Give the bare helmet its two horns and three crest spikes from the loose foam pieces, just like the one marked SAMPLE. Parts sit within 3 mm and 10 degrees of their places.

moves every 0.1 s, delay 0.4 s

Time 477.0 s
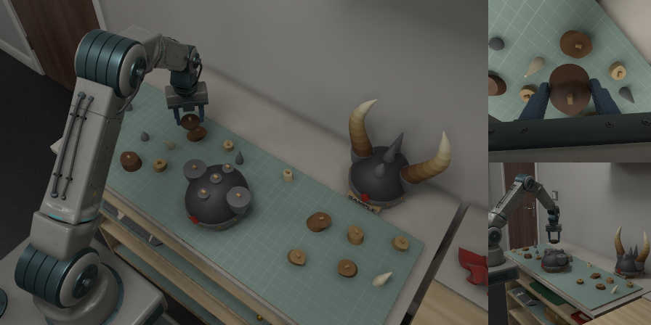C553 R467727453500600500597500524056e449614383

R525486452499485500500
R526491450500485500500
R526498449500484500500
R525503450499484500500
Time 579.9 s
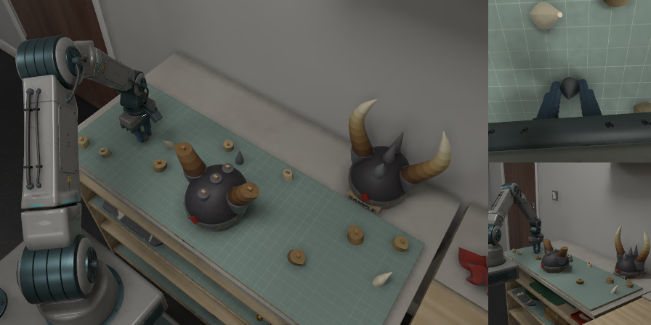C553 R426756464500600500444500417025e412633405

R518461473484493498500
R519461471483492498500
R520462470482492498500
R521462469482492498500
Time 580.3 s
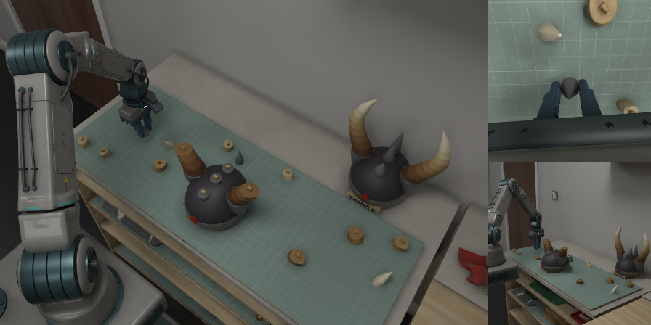C553 R431743458502600491448494415025e412625400

R521462469481492498500
R522463468481493499500
R522463468481493500500
R522463468481493501500
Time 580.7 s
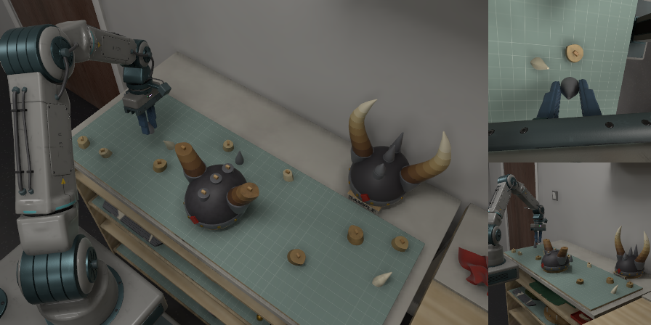C553 R439726446507595469457474413025e414620395

R522464468481493501500
R523464468481494501500
R523464467481494501500
R522464467481494502500
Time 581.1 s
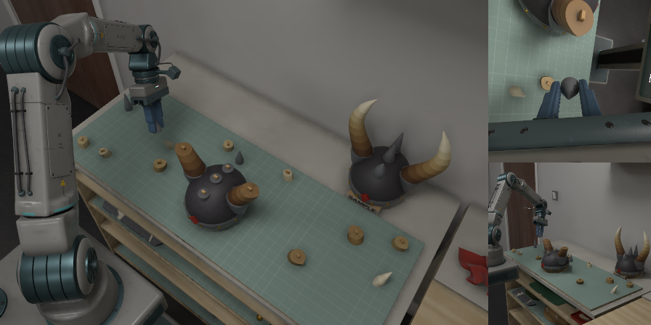C553 R448711433512583446466452419025e416617393

R521465469481494502500
R519468473481495502500
R517473476482496502500
R513480482485497502500
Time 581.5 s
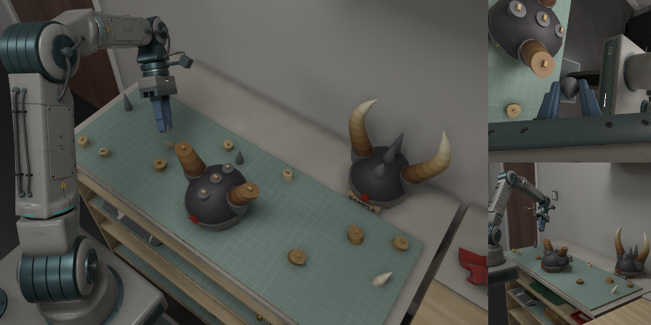C553 R457696420516567428474432431025e419614390

R508486488489498502500
R504492494494498501500
hold
R500500499499500500500
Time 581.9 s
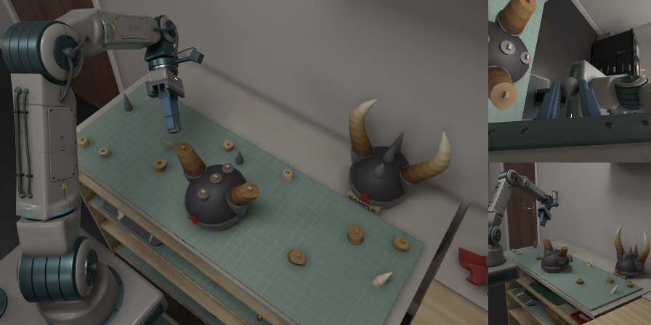C553 R465684409519547414480416450025e421614389

hold
hold
R502503499503499503500
R503507498506497507500
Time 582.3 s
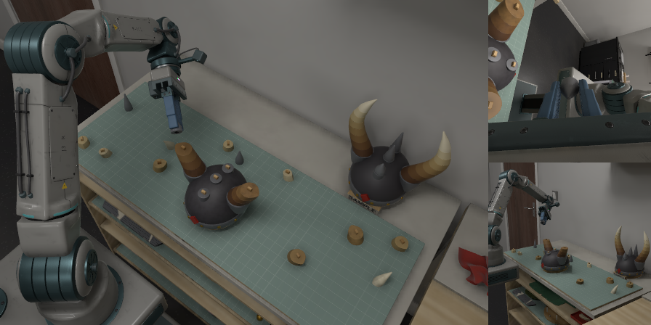C553 R465682408520543412481414453025e421614390

R505510497508495511500
R505513496510493514500
R506515495512492515500
R507517494512492515500
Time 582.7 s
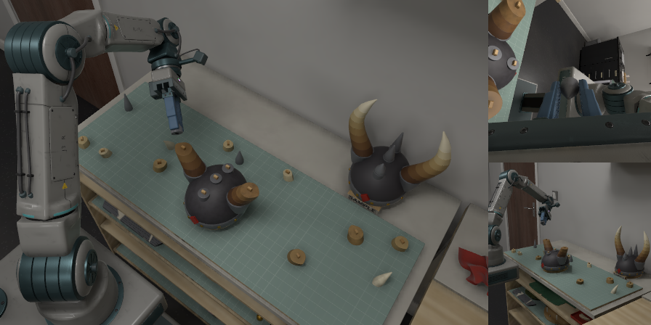C553 R466684408519549415488415449025e422613388

R509518494512491514500
R510520493512491514500
R511520492513490513500
R511520492513489513500
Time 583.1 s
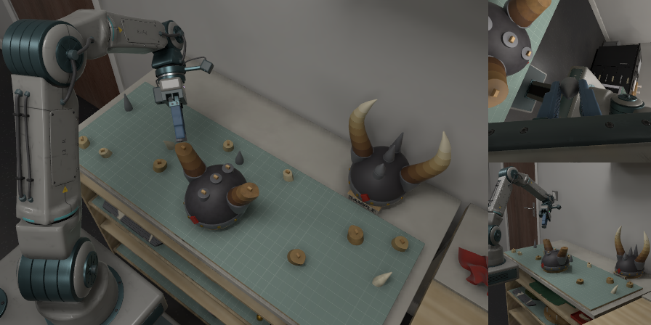C553 R468690406516563424509423437025e426608382

R511519492513489512500
R510520492512489511500
R509520493513488511500
R509521494513488510500
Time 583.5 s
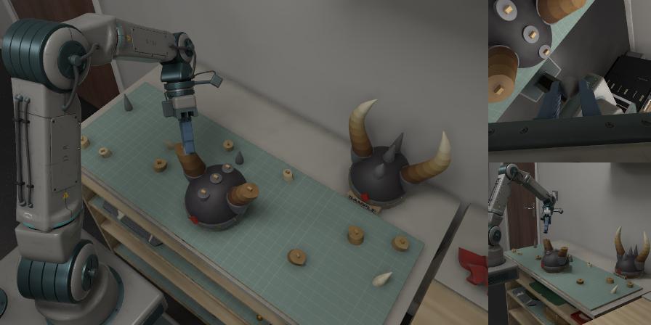C553 R473698403512578439533439428025e430603374

R509520494513488509500
R508520495513487509500
R506518497514487509500
R505517498514487508500
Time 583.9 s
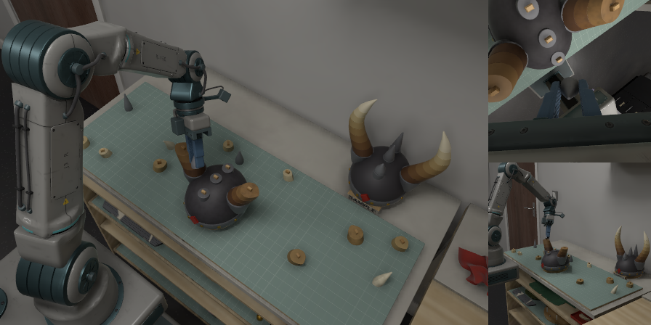C553 R477708399507590458556461426025e434600368

R504515499514486506500
R504514500514486506500
R502511500514486505500
R502510501514487505500
